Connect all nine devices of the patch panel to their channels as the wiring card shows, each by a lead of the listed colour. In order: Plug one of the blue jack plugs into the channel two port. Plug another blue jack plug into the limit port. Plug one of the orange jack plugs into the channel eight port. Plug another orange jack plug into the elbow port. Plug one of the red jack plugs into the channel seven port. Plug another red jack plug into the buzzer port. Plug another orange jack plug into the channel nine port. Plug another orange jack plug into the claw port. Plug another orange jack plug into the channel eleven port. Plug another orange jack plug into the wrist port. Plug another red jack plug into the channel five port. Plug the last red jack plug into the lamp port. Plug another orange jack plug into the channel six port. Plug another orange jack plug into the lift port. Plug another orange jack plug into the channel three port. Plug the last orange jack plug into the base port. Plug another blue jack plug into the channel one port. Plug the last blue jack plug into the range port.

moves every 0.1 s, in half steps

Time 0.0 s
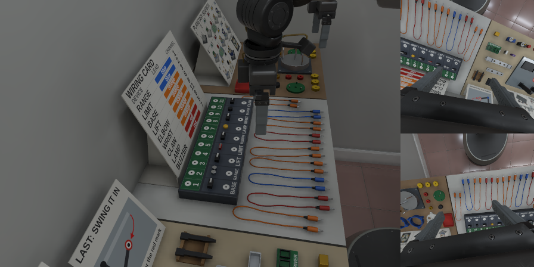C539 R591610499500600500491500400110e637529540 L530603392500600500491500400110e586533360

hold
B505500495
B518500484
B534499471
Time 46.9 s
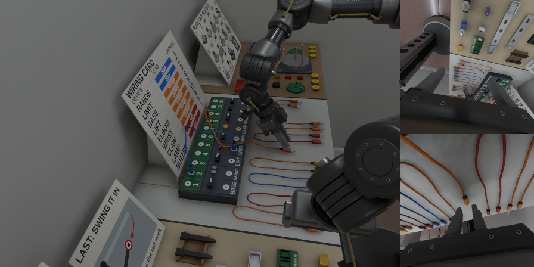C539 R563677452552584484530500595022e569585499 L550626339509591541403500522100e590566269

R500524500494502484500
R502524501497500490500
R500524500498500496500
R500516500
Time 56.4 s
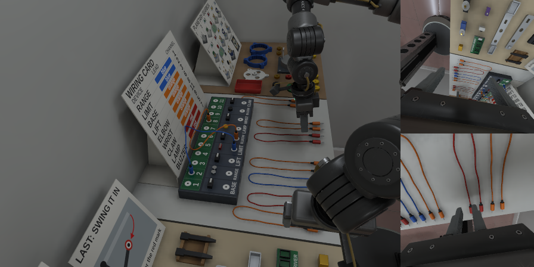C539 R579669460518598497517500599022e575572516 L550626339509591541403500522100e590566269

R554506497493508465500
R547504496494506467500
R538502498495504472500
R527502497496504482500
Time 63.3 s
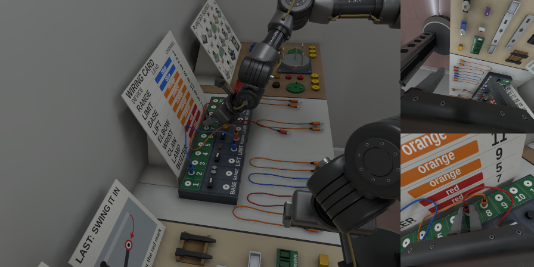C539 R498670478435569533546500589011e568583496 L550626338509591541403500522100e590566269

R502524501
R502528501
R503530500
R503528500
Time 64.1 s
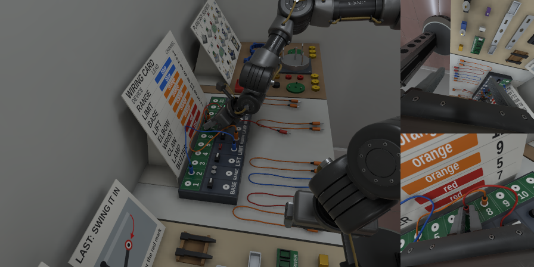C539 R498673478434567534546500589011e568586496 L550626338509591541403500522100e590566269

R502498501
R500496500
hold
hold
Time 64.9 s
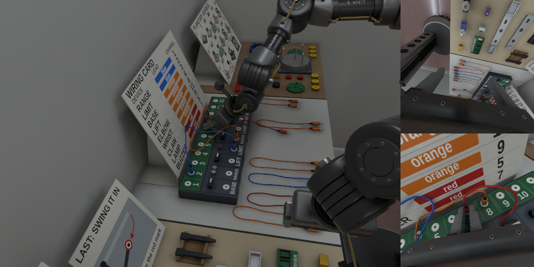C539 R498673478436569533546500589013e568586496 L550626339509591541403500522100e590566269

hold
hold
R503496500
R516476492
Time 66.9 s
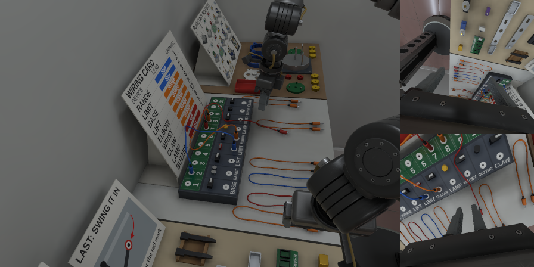C539 R547655474493600504544500590021e580561520 L550626339509591541403500522100e590566269

R561550507483498466500
R559550507483500468500
R553548508485500470500e503540520
R541540507489500475500
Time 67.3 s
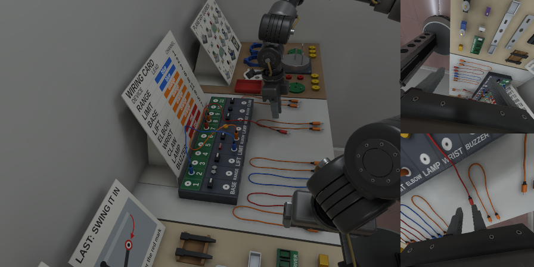C539 R560666476517598492544500590021e581571526 L550626339509591541403500522100e590566269

R529528504493498483500
R517516500494500491500
R507506500498500496500
hold
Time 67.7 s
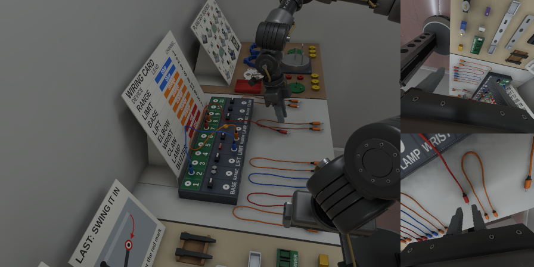C539 R564670476525596488543500590021e581574527 L550627339509591541403500522100e590566269

hold
hold
R501506498496498495500
R501512498492498487500
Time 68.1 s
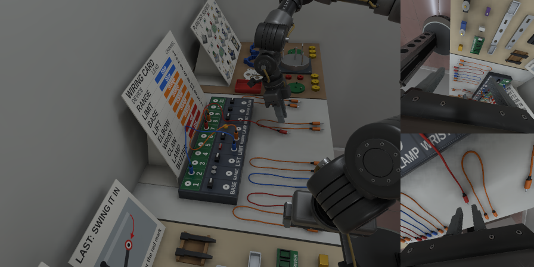C539 R564671476528595486542500591021e580575527 L550626339509591541403500522100e590566269

R501520498491496479500
R501524498489494475500
R504526498488492472500
R504526498488494472500
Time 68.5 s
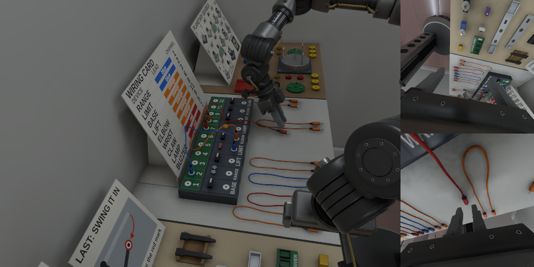C539 R564676476546586481538500592021e577581521 L550627339509591541403500522100e590566269

R502524497490496476500
R501524498493496483500
R503526500495496489500
R502526501499498494500
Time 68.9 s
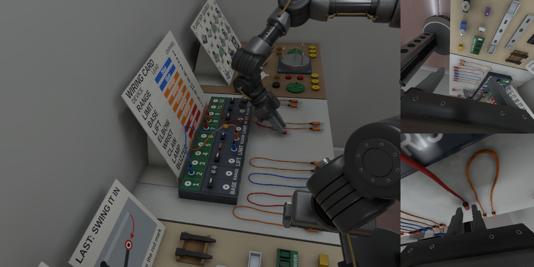C539 R565681476557579478536500593021e573587513 L550627339509591541403500522100e590566269

R502516501
R500506500500500500500
hold
hold
R500500500500500500479
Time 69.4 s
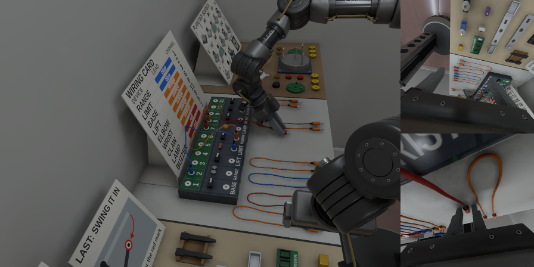C539 R565682476557579478536500593021e572589512 L550627339509591541403500522100e590566269

hold
hold
hold
R500496500500500503500
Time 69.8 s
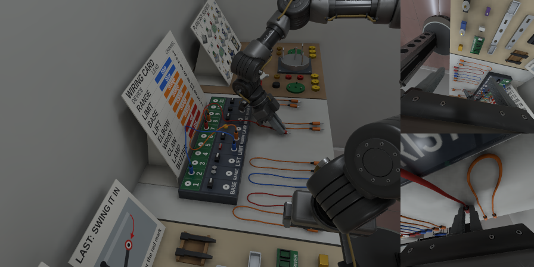C539 R565682476557579478536500593012e572589511 L550627339509591541403500522100e590566269

R499478502503500507500
R496456502505498513500
R492444504508498523500
R487444508510498527500
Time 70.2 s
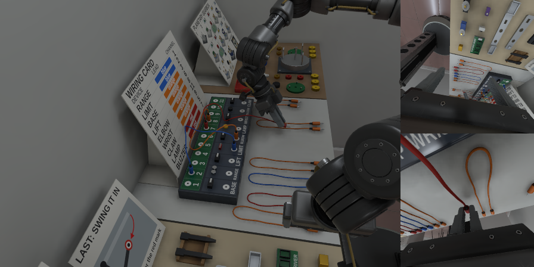C539 R563674476547587483535500594012e575581517 L550627339509591541403500522100e590566269

R481454513512496531500
R474466516513496534500
R471474516512496535500
R472474515512496535500
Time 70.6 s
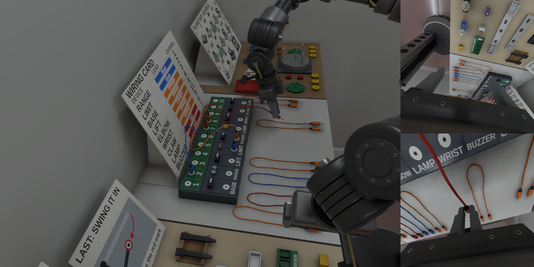C539 R558666479524597492532500595012e579572524 L550627339509591541403500522100e590566269

R472474515512496535500e517460514
R471476516512496535500
R473480518512496535500
R471482516512496535500
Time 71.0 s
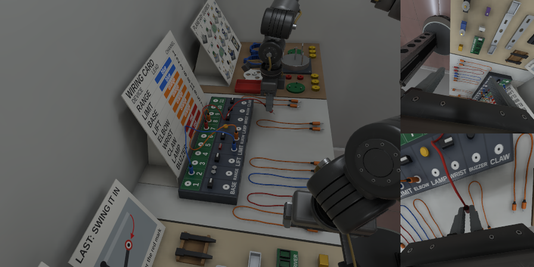C539 R552662483499600501529500596012e583565527 L550627339509591541403500522100e590566269

R470484515512496535500
R471486514510496534500
R472486515509496536500
R471488516511496537500
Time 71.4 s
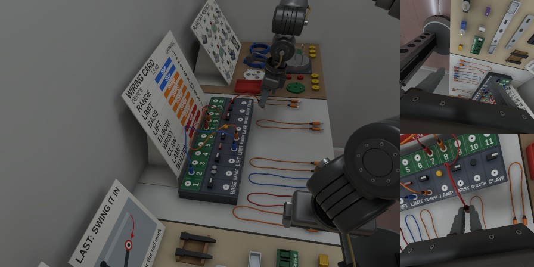C539 R546659486473596507526500596012e585562529 L550627339509591541403500522100e590566269

R471490516511498537500
R472490515511498537500
R472490515509496536500e498502496
R474490513509496536500
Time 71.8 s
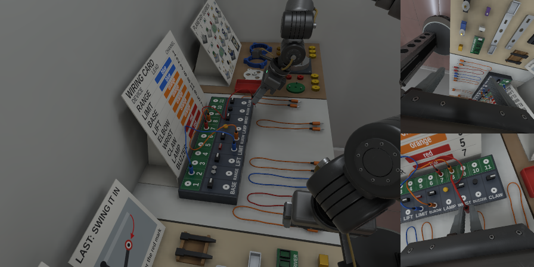C539 R539657489449585513524500597012e585562529 L550627339509591541403500522100e590566269

R474492513509496536500
R476494513507496532500
R483494510505498523500
R488496506504498518500
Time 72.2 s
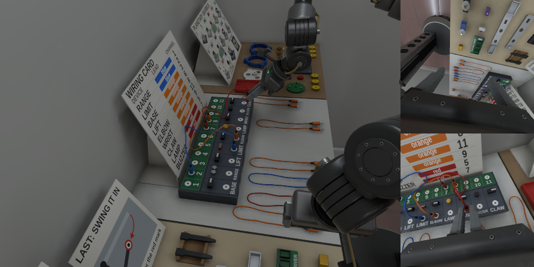C539 R535655491432572515522500598012e584566530 L550626339509591541403500522100e590566269

R493498503
R497500500502500504500
hold
R502500501
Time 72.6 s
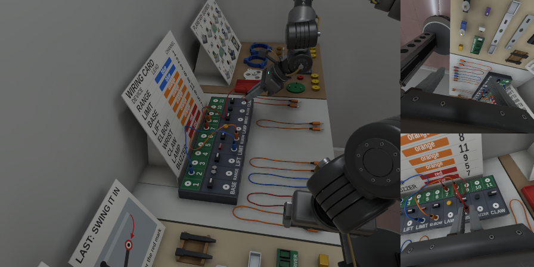C539 R534655491430570516522500598012e583567529 L550627339509591541403500522100e590566269

hold
hold
hold
R492506521
R486516541
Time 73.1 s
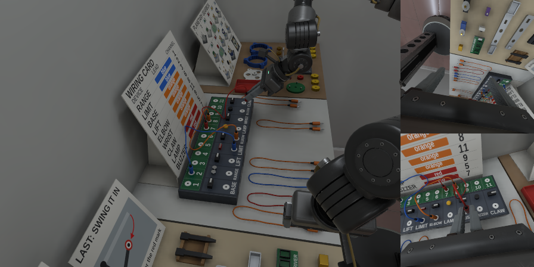C539 R534655493430570516522500598012e584567531 L550627338509591541403500522100e590566269

R487534550
R490546542
R493548524
R497542508
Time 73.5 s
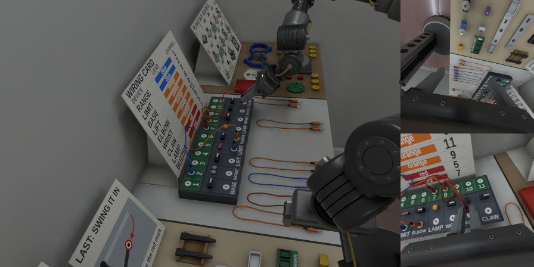C539 R531664501430570516522500598012e590577541 L550626339509591541403500522100e590566269

R500530500e510542514
R501518498e508536513
R502514501e505520506
R502516501
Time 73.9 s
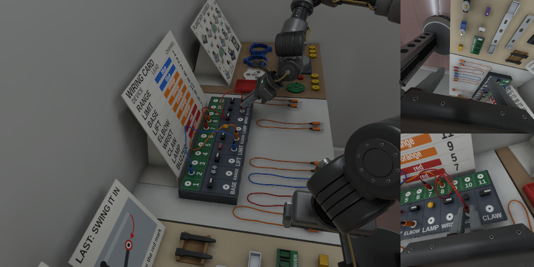C539 R531669501430570516522500598012e591583543 L550626339509591541403500522100e590566269

R500518500
R500526500500500500500
R500528500
R502530501
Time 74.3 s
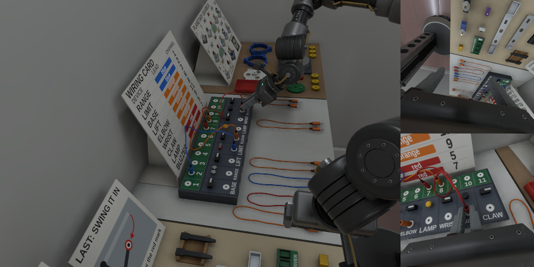C539 R531671501428568516522500598012e592586543 L550626338509591541403500522100e590566269

hold
R502520501
hold
hold
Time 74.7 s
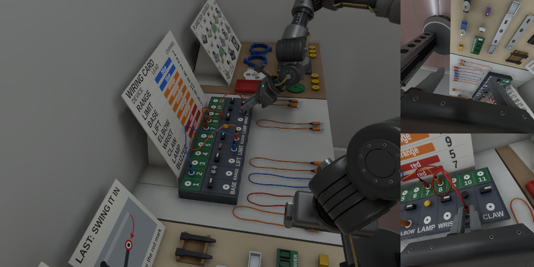C539 R531673501428567516522500598012e592588544 L550627338509591541403500522100e590566269

R502508501
R502498501
R500496500
hold
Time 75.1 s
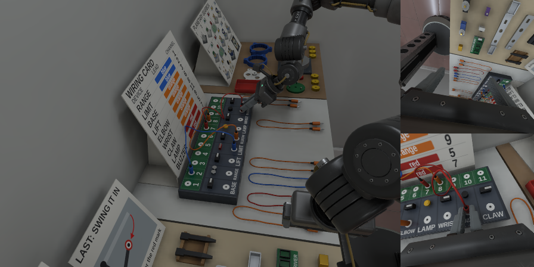C539 R531672501430569516522500598012e592587544 L549627339509591541403500522100e590566269

R500496500
hold
hold
R500502500
R500506500500500500513
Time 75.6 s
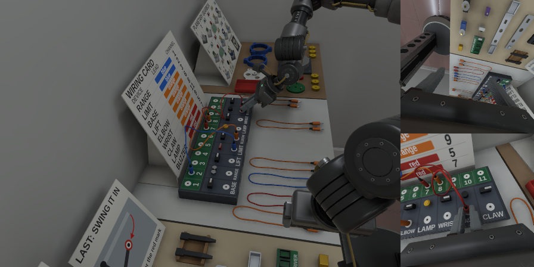C539 R531672501430569516522500598012e592587543 L550626339509591541403500522100e590566269

hold
hold
hold
R503500500
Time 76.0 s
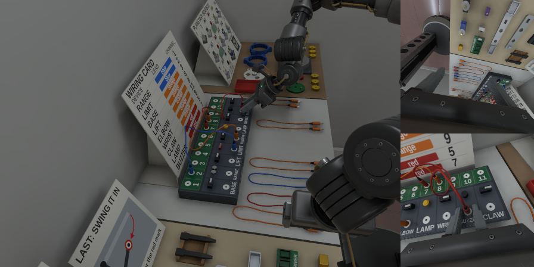C539 R531673501430570516522500598025e592587544 L550627339509591541403500522100e590566269

R515478496
R529452494
R542436493500500497500e491440489
R552438493499500494500
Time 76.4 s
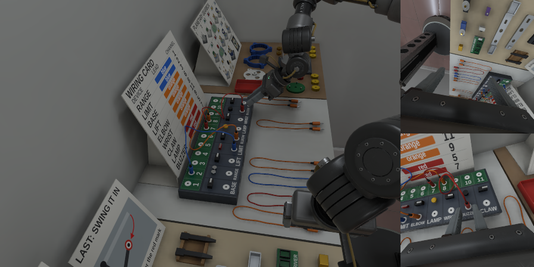C539 R538663500430570515521500598025e592580543 L550627339509591541403500522100e590566269

R553462501497502483500
R551490511494504471500
R546506518492504463500
R543512518492504463497
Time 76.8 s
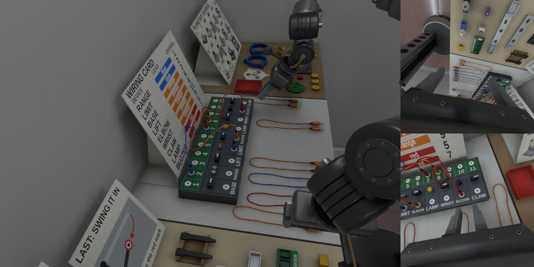C539 R548661502446584513523500597025e594571544 L550626339509591541403500522100e590567269

R543514516492504463500
R544514514491504464500
R542512513491504464500
R543512516489502463500e518492516
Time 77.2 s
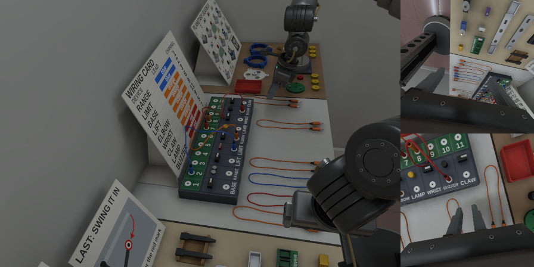C539 R557664505470595508526500597022e599570548 L550627339509591541403500522100e590567269

R543512516489502463500e515492513
R543512516490504466500e514494512
R544512514490504466500
R544510514489504463500
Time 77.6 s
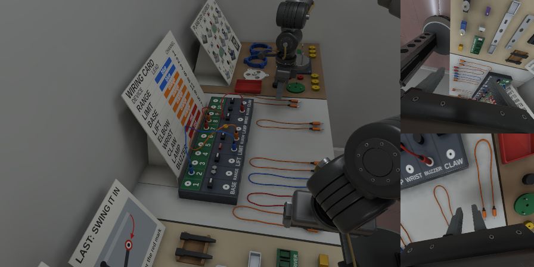C539 R567667508496600501528500596022e601569550 L550627339509591541403500522100e590566269

R544510514489504463500
R543508516490502466500
R543508516490502466500
R543508516488504465500
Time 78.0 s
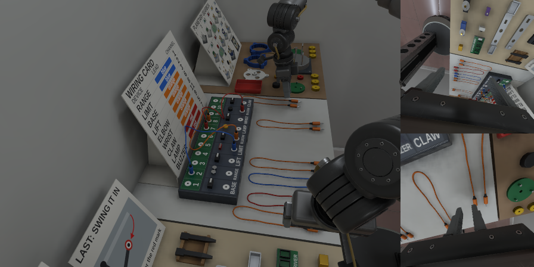C539 R576668511521597493530500595022e602571551 L550626339509591541403500522100e590566269

R541506512489504467500
R536504511491502471500
R529504508492502477500
R520504507494502484500
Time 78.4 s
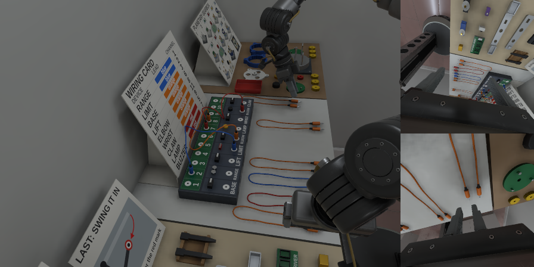C539 R583669513539591486533500595022e600573551 L550627339509591541403500522100e590566269

R512502504497500490500
hold
R502500501501500498500
hold
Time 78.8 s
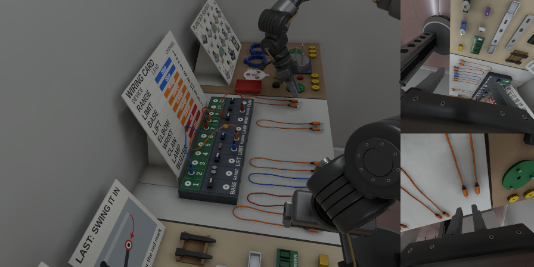C539 R584670514542589486532500595022e600574550 L550626339509591541403500522100e590566269

hold
R497508500497500493500
R496520502494500484500
R495530504491500474500
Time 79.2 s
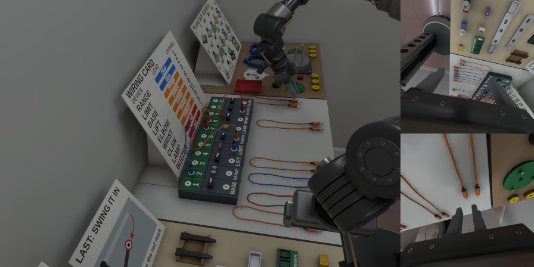C539 R583672514549585483533500595022e597576548 L550626339509591541403500522100e590566269

R495536504489502470500
R493536503490502473500
R496532502492500480500
R499530502495500487500
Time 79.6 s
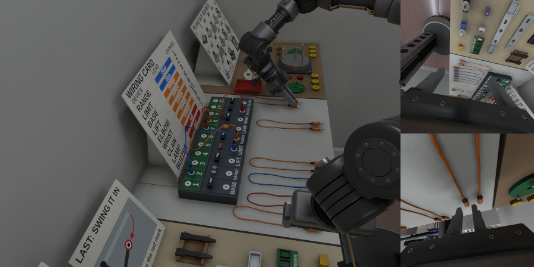C539 R582679515563574477533500594022e586585537 L550627339509591541403500522100e590566269

R500530500497500493500
R500520500
hold
hold
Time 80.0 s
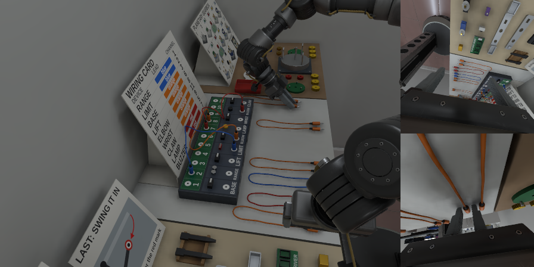C539 R582683515565572477533500594022e584590533 L550627339509591541403500522100e590566269

R500498500502500501478
hold
R500500500500500500500
hold
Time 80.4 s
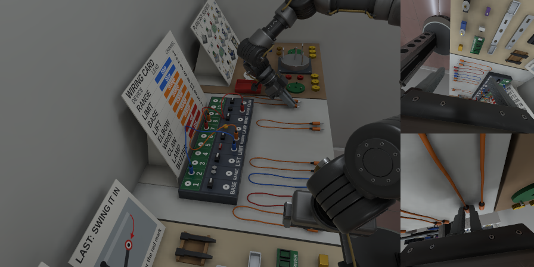C539 R582683515565573477534500594011e584589534 L550627339509591541403500522100e590566269

R500496500
R497476500503500507500
R493452500506502516500
R481432496509504526500e542426547
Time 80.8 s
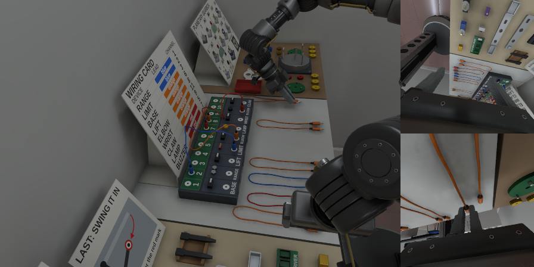C539 R581676515559578479534500594011e587584538 L549627339509591541403500522100e590566269

R465422490511504530500
R447420482513502534500
R433424477515502535500
R424432476513504536500
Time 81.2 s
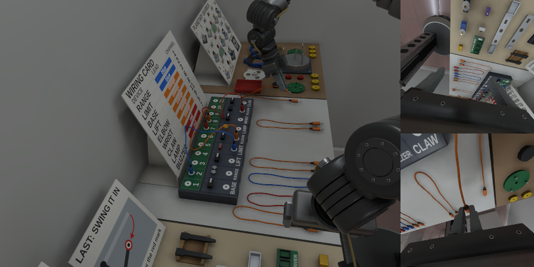C539 R569660511537592486536500593011e594569543 L550627339509591541403500522100e590566269

R424442476513504536500
R426454477515504538500
R426464477516504536500
R424474476516504536500
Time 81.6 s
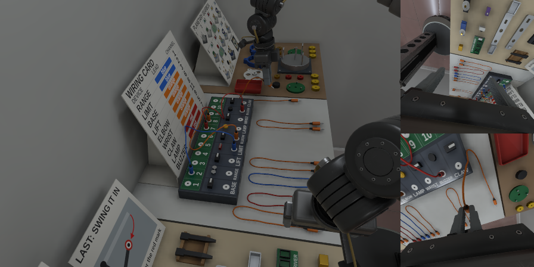C539 R553650506511599496539499592011e594561540 L550626339509591541403500522100e590566269

R424482476515504535500
R422486474515504538500
R426488477515502538500e480486469
R426492477517502539500
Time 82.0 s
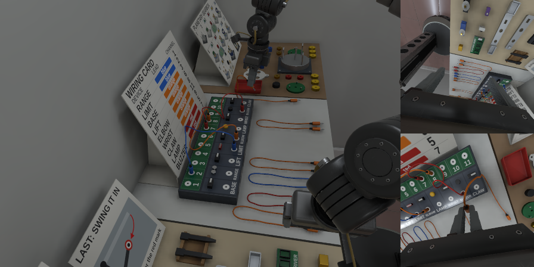C539 R537648500484599507541500591011e590558535 L550627339509591541403500522100e590566269

R424494476518504537500
R424498476516504536500
R425500478518504537500
R426502480519504536500
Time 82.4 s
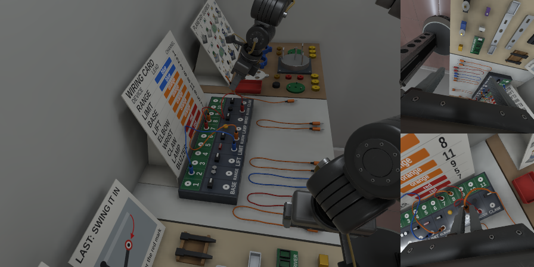C539 R521647495460589520544500590011e584558526 L550627339509591541403500522100e590566269

R429502479519502536500
R430500477517502534500
R436498479516502533500
R450500484513502526500e474514450
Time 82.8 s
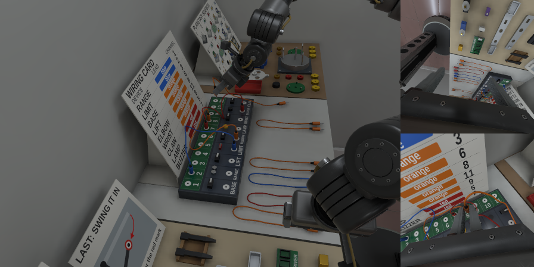C539 R507647490440575530545500589011e577562515 L550627339509591541403500522100e590566269

R465500490510502517500
R482500494506502509500
R493500500
hold
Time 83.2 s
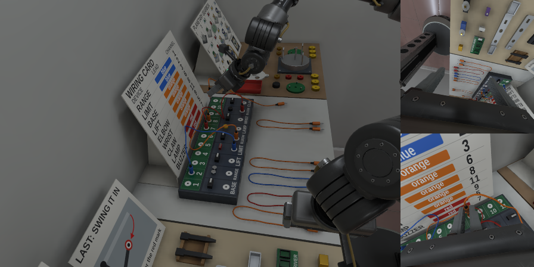C539 R503647489437570533547500589011e574564509 L550627339509591541403500522100e590566269

hold
hold
hold
hold
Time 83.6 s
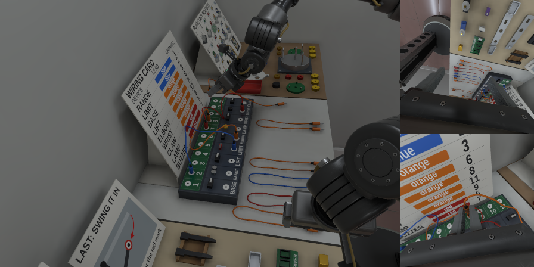C539 R503647490437570533546500589011e574564509 L550627339509591541403500522100e590566269

hold
R500500500
hold
hold
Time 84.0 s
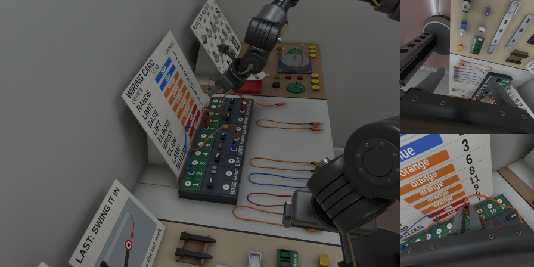C539 R503647490437570533547500589011e574564509 L550627339509591541403500522100e590566269

hold
hold
hold
hold
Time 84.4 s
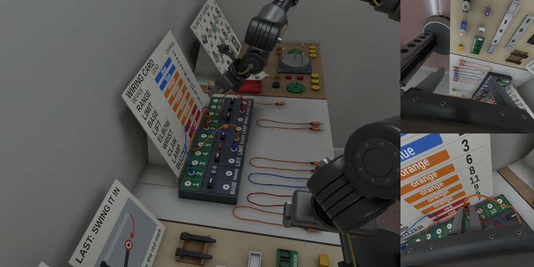C539 R503647490437570533546500589011e574564509 L550627339509591541403500522100e590566269

hold
hold
hold
hold
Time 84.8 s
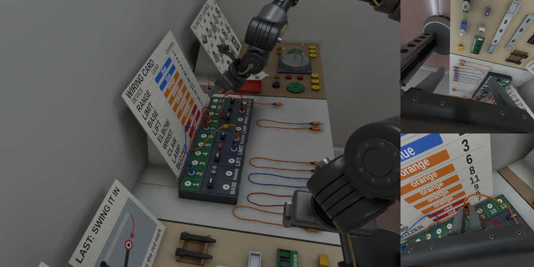C539 R503647490437570533546500589011e574564509 L550627339509591541403500522100e590566269

hold
hold
hold
R500506524
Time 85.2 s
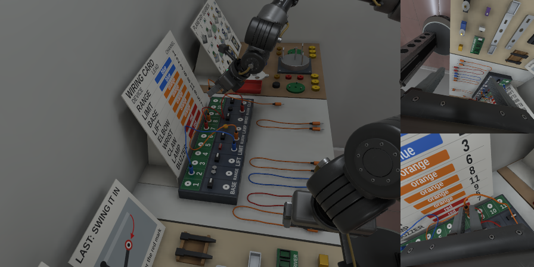C539 R503647490437570533546500589011e574564509 L550627339509591541403500522100e590566269

R498512548
R498520562
R498526562
R499532543
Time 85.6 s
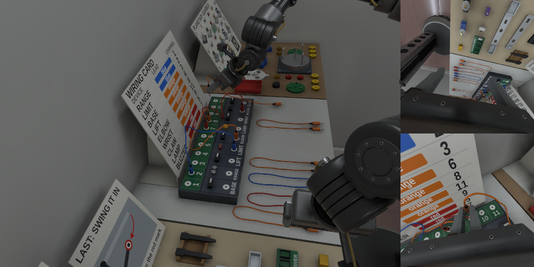C539 R502652502437570533547500588011e577566518 L550626339509591541403500522100e590566269

R501540520
R499544504502498501500
R500544500e496548509
R500546500
